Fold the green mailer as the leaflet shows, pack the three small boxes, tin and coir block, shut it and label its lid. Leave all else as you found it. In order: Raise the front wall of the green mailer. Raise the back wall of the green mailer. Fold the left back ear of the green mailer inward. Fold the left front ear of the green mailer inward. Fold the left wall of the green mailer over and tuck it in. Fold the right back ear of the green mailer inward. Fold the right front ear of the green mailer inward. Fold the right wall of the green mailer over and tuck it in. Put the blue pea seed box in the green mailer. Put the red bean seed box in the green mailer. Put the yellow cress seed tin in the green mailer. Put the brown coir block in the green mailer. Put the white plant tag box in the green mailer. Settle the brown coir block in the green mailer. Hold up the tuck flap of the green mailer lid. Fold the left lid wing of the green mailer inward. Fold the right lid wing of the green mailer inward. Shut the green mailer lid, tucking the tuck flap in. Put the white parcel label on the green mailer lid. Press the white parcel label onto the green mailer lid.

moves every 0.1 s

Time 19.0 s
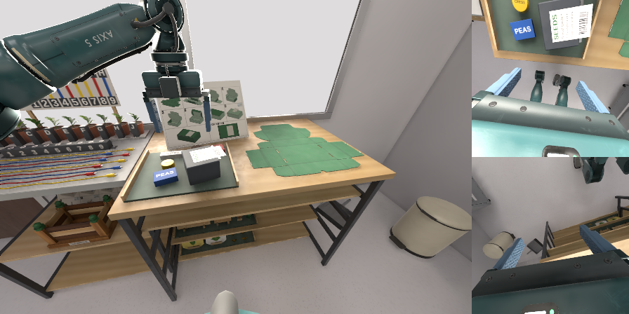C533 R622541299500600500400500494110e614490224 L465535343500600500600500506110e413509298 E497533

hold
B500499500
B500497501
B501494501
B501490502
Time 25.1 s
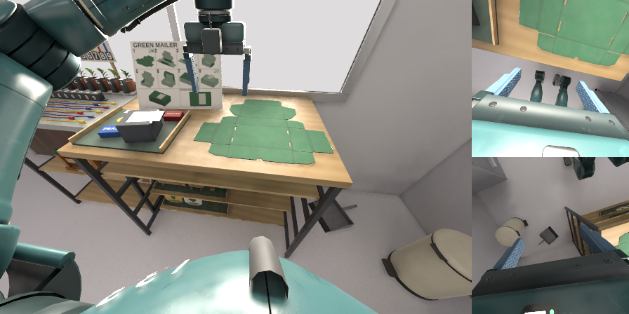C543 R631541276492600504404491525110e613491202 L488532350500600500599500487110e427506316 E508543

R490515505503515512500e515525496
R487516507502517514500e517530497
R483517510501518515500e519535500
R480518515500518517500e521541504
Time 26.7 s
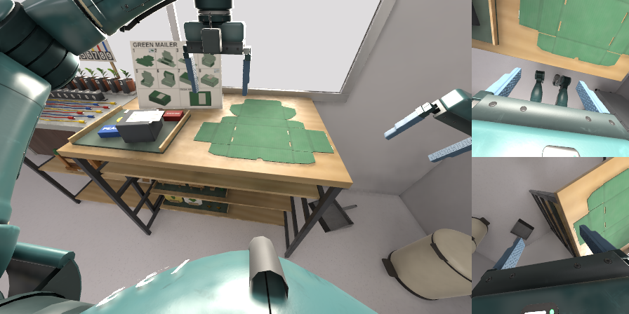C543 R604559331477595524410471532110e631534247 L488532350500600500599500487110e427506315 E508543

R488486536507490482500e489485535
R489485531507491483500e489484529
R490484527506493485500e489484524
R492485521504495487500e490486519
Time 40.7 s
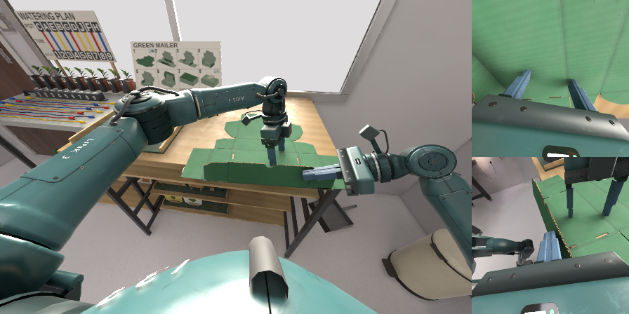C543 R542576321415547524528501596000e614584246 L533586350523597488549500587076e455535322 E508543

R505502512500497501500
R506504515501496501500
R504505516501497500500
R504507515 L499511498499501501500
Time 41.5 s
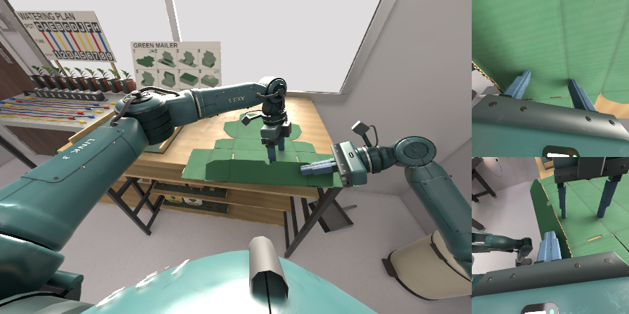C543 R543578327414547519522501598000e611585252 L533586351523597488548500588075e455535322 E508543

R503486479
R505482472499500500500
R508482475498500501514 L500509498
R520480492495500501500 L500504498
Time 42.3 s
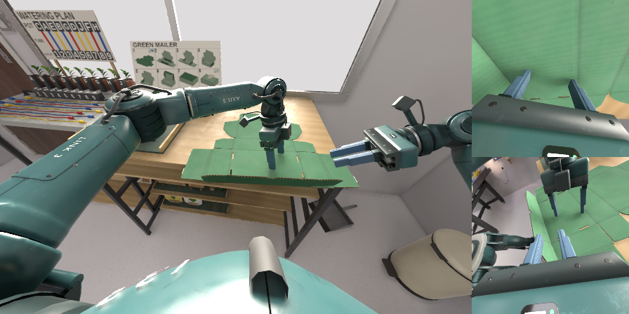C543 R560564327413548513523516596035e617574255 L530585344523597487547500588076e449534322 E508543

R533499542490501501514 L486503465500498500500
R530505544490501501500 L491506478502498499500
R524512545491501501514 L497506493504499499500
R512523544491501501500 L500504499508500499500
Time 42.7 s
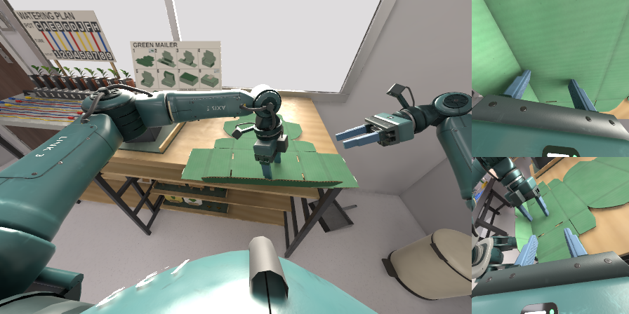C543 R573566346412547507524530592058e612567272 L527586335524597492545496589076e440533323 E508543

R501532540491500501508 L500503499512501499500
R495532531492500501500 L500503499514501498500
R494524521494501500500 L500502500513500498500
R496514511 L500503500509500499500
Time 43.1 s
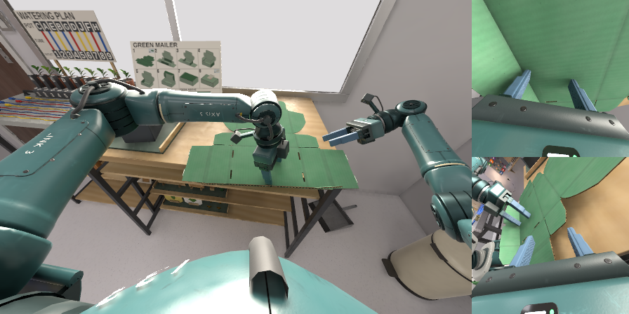C543 R572577359411546501523541588066e601561286 L527586334527596510545478587076e438530323 E508543

L500503500504500500500
hold
hold
hold
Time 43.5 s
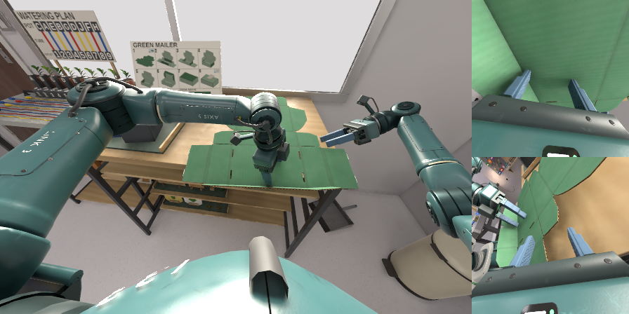C543 R572578360412547502524542588066e601561287 L527586334527595514545475586076e437530323 E508543

R483502504500499500500
R466502508
R458502507500499500500
R460502504500499500500
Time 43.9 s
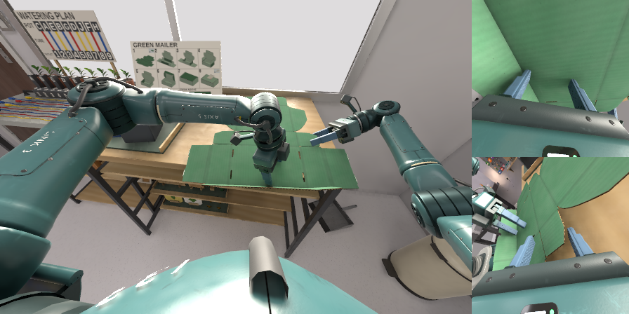C543 R558579362412547500522542588066e597564288 L527586334527595514545475586076e437530323 E508543

R460502503
R463501503500499500500 L500503501499500500500
R477501501 L500505501494500501500
R491501500 L501506503488500501500
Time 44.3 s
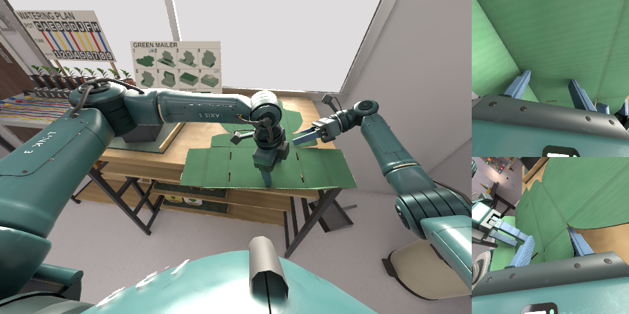C543 R546579363412547500522541588066e592567290 L527586334526596507545481587076e438530323 E508543

L501508502486500502500
R500498499499501500488 L501509502486500502500
R501493496499502501500 L500510501489500502500
R502490493500503501479 L500510501492500502500
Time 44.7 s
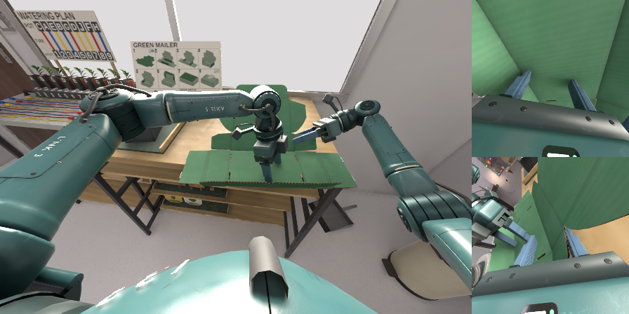C543 R546578362412547502524543587051e593568289 L527586334525597491546497589075e440533323 E508543

R503492491503502501500 L500510501495500502500
R503495491507499502483
R502498491512496502500
R502501491515493502488
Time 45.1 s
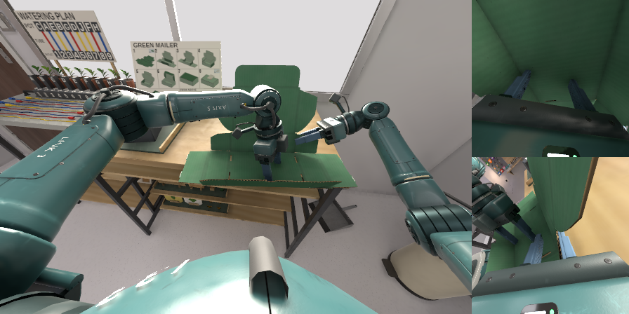C543 R547576359411544506522531593026e596572284 L527586334524596488546500589075e441534323 E508543

R501501493517492503500
R499501495517492504492
R498499496517492505500
R496497496516492506500
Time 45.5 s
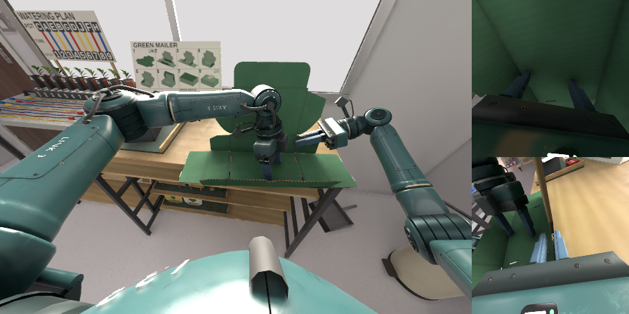C543 R546576357407537507510508599015e597576281 L527586334524596488546500589075e441534323 E508543

R495496499511495506500
R496496502506497505500
R498497503502499503500
hold
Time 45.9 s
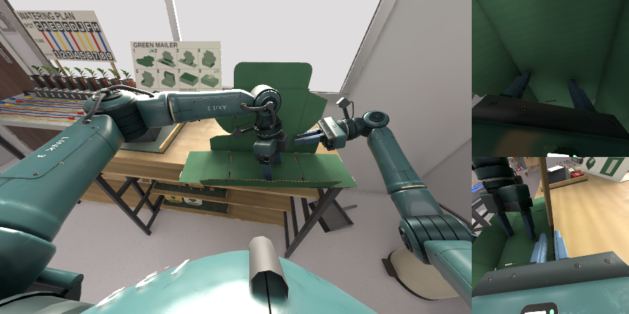C543 R545574358405531506507500600015e595577282 L527586334524596488546499589075e441534323 E508543

R500500500
R501501500500500500485
R501501500
hold
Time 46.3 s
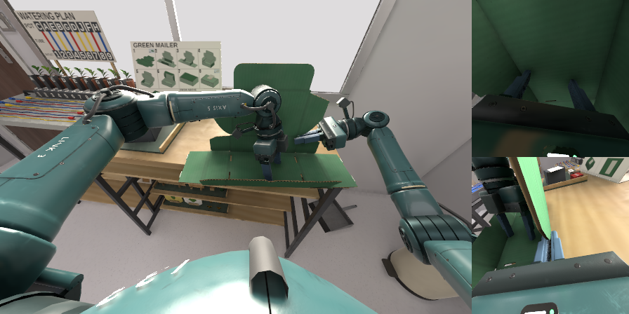C543 R545574357405531506507500600004e595577282 L527586334524596488546500589075e441534323 E508543

hold
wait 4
R501502502
hold
hold
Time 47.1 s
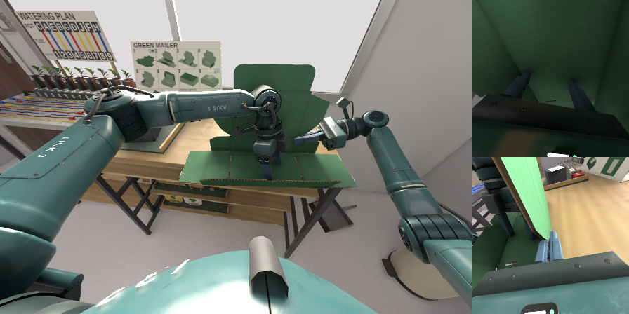C543 R545574357405531505506501600003e595577282 L527586334524596488546500589075e441534323 E508543

L498501501
L493492502499499499487
L478485505498496493500
R501502500 L462481508496494488477
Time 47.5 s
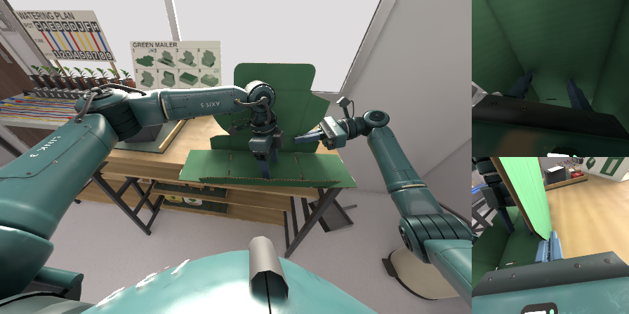C543 R545574357405531506507501600003e595577282 L522583335528595487543499590063e435534323 E508543

R503502498501503500500 L454484510495493487500
R505503496501505500500 L453487510495493487482
R506503496501505500500 L453492511496493487500e443509478
R504503497500504500500e508504489 L452497513495493486483
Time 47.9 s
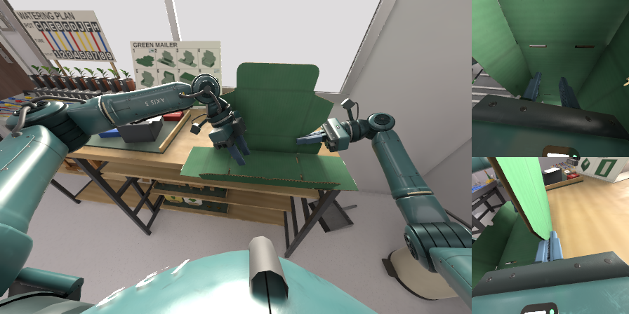C543 R547574356405530512512500599003e597579278 L502577339548587486533497594036e409537315 E508543

R502503498e505501493 L452500513495493486500
R501503498501501499500 L452500514495493487483
R500504497505500499500 L453501515495493487500
R500504495510500498500 L456501519496493487486
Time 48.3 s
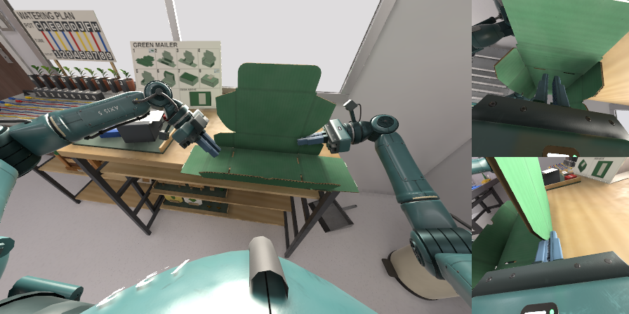C543 R547574355406530515514497599003e599580276 L481577345566574486522499597010e390543302 E508543

R500505493514500497500 L468502530496494488500
R499505492516500497500 L483503540496495490500
R500506492516500497500 L495504543498497495500
R499506492516500497500 L501504538
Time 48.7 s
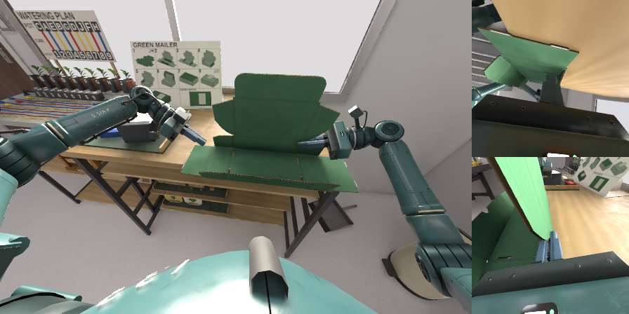C543 R547574352407529522514474596003e600584270 L471578361577563488515501599000e391547303 E508543

R500507492516499497500 L503502523
R499507492515499497500 L502501508500500500500
R499508493515500497500
R499508493516500497500
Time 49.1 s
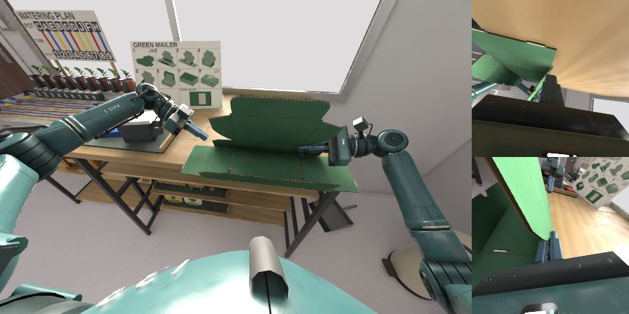C543 R546576349408527529513451586003e600589264 L472578366577563488515501599000e396548306 E508543

R499509493516500497500
R500508494514500497500
R500507496508499498500
R500505499501499499500
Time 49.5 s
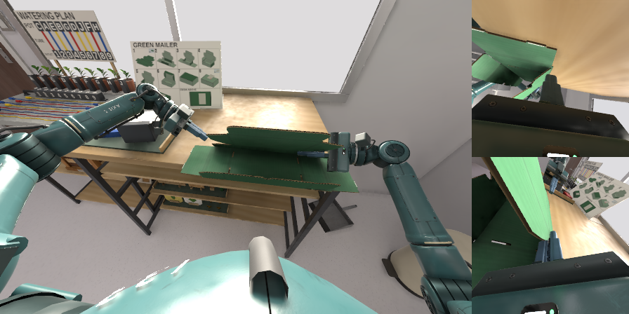C543 R546577347409523534511434575003e599592259 L472578366577563488515500599000e396548306 E508543

R501502503492500501500
R501500506484500502500
R502499508480500502500
R502499509479500502500
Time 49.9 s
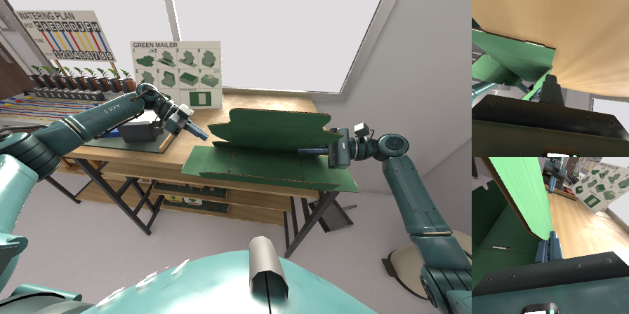C543 R546576349408526529512449585003e600589263 L472578366577563488515500599000e396548306 E508543

R502500509480501503500
R502501509480501503500
R502501509480500502500
R502502510480500502500
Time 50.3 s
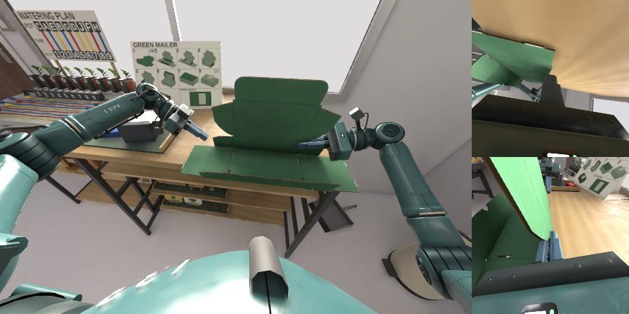C543 R547574353407529520513477596003e600584271 L472578366577563488515500599000e396548306 E508543

R502503509481501502500
R502503508483501502500
R501503505490501501500
hold
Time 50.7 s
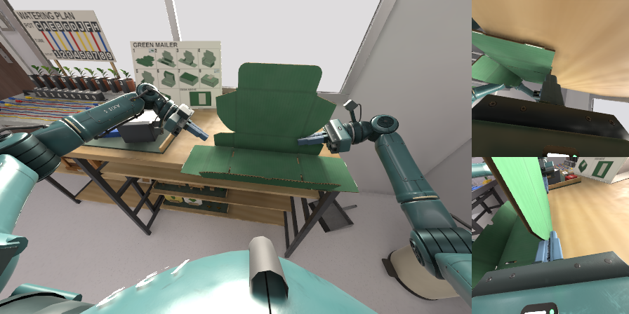C543 R547574356406530514514500599003e598580276 L472578366577563488515500599000e396548306 E508543

R501504500499500499500
hold
hold
L509502521
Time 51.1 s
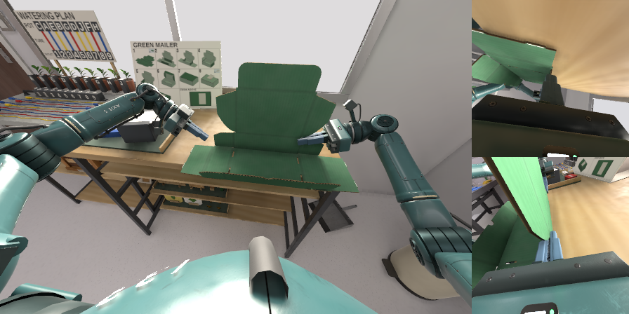C543 R547574356406530514514500599003e598579277 L472578366577563488515500599000e396548306 E508543

L520503536500500499500
L536503521499500493500
L543502496498499488500
L528502481499499489500
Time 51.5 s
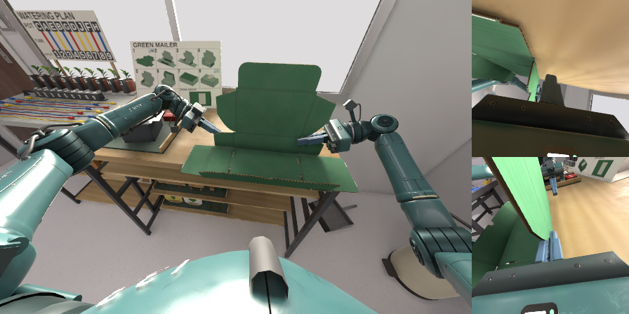C543 R547574356406530513514500599003e598579277 L485579374583555487515501599000e408551313 E508543

L508501475500499494500e478507486
L496500471500497497500
L495501470499495499500
L501501471499493500500
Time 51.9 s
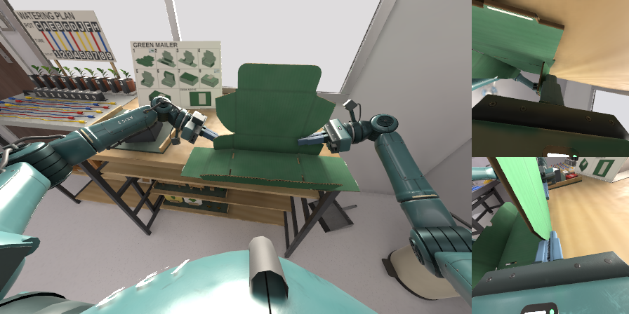C543 R547574355406531512513500599003e598579277 L486580362586550491510500599000e396553305 E508543

L510501472500491500500
L520500476500490500500
L526499483499491500500
L529499493500492500500
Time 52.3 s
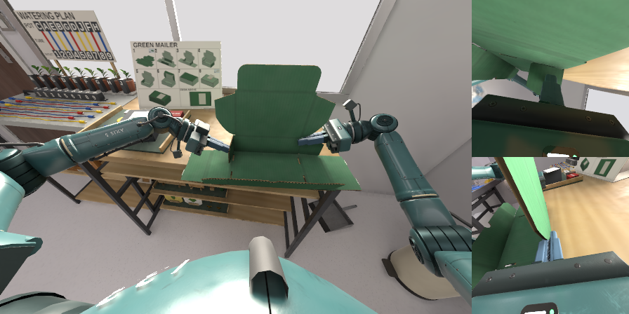C543 R547574355406531512513500599003e598579277 L493580352586550504495500600000e390552301 E508543

L529500500500493500500
L525500505500496500500
R500503501 L519500509
L514500512
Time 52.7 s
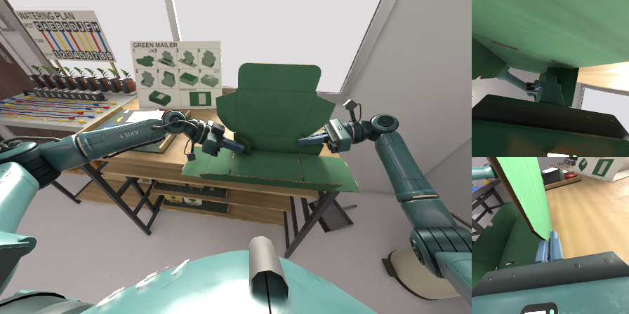C543 R547574356406531513514501599003e598579277 L504580354586550510489500599000e395552305 E508543

L511500512
L506500508
L499500501
L483500490500504500500
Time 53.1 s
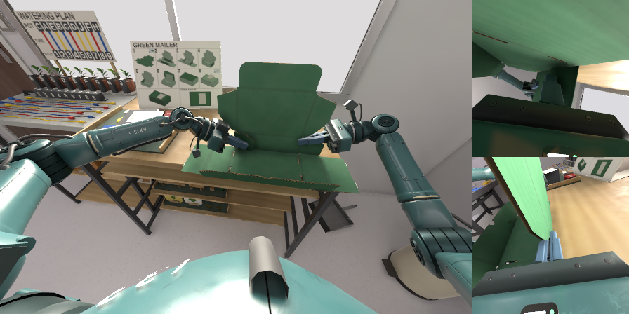C543 R548574356406530514515501599003e598579276 L506580357586550510489500599000e398552307 E508543

L465500481500508500500e475498481
L454500483500509500500
L454499489500508500500
L471500494
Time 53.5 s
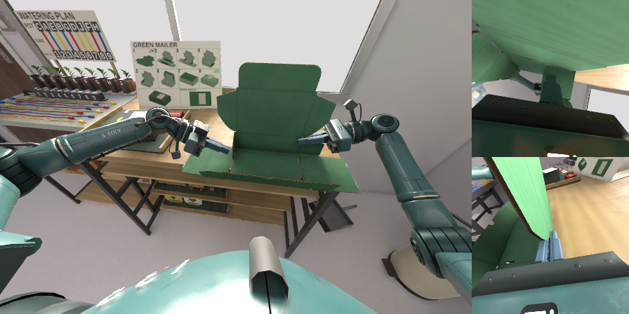C543 R548574356406531514514500599003e599579277 L489579350587550500500500600000e388552298 E508543

L489500498
L499500500500501500500
hold
hold
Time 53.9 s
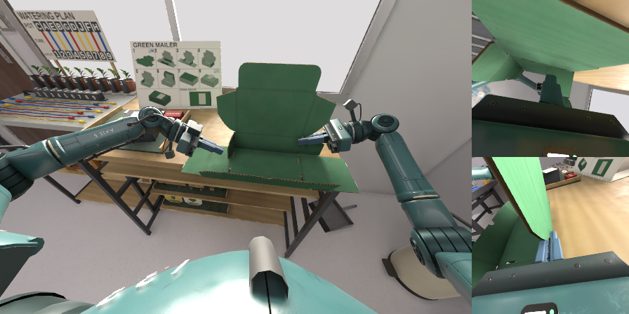C543 R548574356406531514514500599003e598579277 L487579350587550499502500600000e386552297 E508543

hold
L480499489500502500500
L461498477500503500500
L460499465500504500500
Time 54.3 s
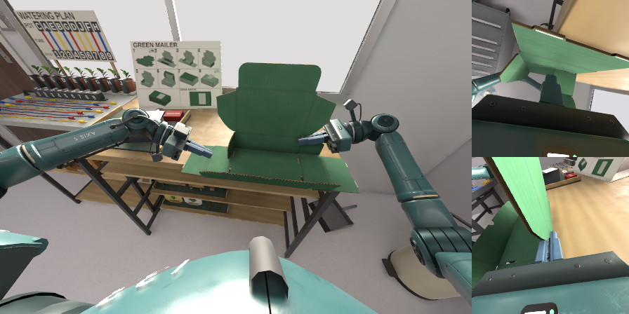C543 R548574356406531513514500599003e599579277 L476578343587550497504500600000e381550291 E508543

L470501456499504500500
L479502450499504500500
L488503450500504500500
L511508461500505500500
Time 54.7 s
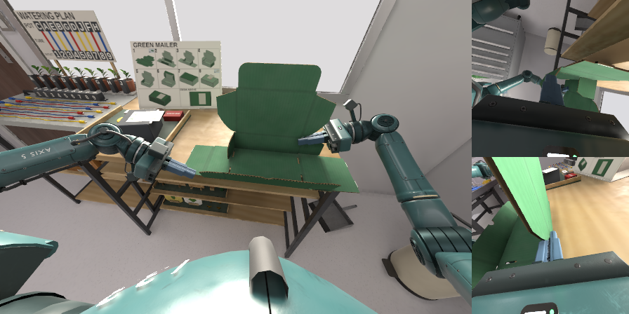C543 R548574356406531513514500599003e599579277 L469580323586550492510500600000e371545275 E508543

L531511476499505500500
L531506496
L519498513500502500500e512507522
L509492525e512504521
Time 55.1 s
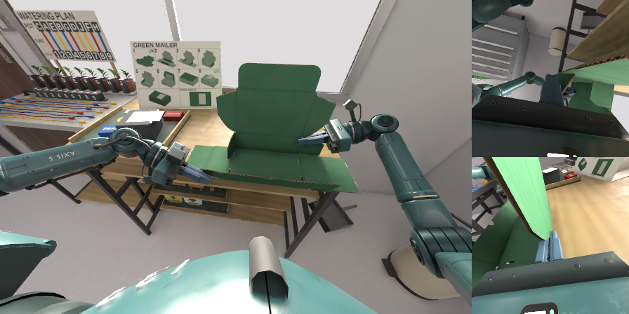C543 R548574356406531513514501599003e598579277 L480581323586550487515500599000e374549281 E508543

L507490529e513503521
L513490527
L521491523
L528493514
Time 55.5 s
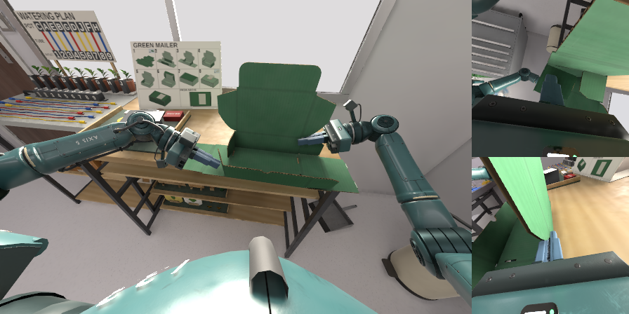C543 R548574356406530514515501599003e598579276 L487577333586550487515501599000e381551291 E508543

L531495504
L529498496
L525502490
L519504488
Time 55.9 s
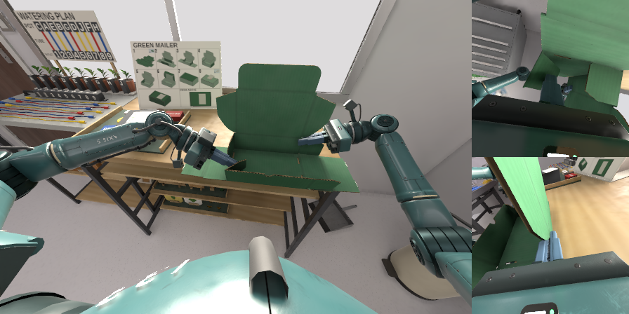C543 R548574356406531513514500599003e598579277 L498577331586550487515500599000e388552298 E508543

L514504487
L509505487
L506504488
L503503493
